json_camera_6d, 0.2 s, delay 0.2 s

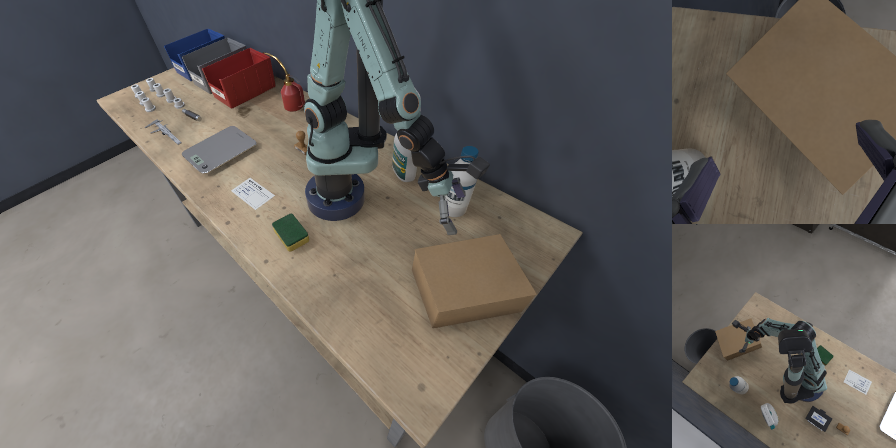R 244 -20 655, 55 67 51, -38 74 -56, 92. Camera 701, -8 -63 -77
{"arm": {"position": [0.244, -0.020, 0.655], "rotation": [0.748, -0.114, -0.654, -0.378, 0.736, -0.561], "gripper": 0.092}}

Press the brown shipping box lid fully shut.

{"done": true}
